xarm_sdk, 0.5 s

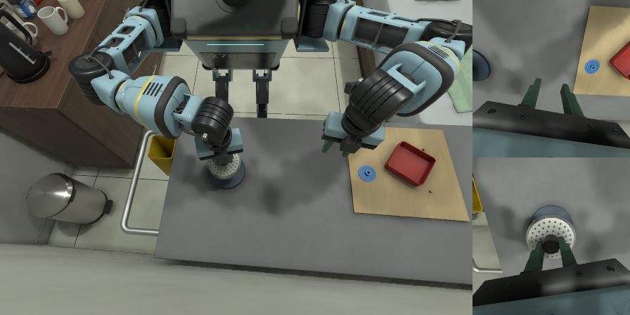R 516 -20 106, 0 0 -100, -25 97 0, 29. L 506 274 173, 0 0 -100, 21 98 0, 40. Base. Camera 762 59 709, -39 -6 -92, -5 100 -5
right.set_servo_cartesian([516.2, -19.6, 106.4, 179.9, 0.3, -165.6])
right.set_gripper_position(224)
left.set_servo_cartesian([506.2, 273.6, 173.3, 180.0, 0.0, 168.0])
left.set_gripper_position(308)
base.move(0.0, 0.0, 0.0)

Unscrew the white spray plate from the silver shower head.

right.set_servo_cartesian([515.4, -21.4, 106.7, 180.1, -0.1, -108.7])
right.set_gripper_position(0)
left.set_servo_cartesian([505.8, 272.8, 174.5, 179.9, 0.1, 168.0])
base.move(-0.1, 0.0, 0.0)
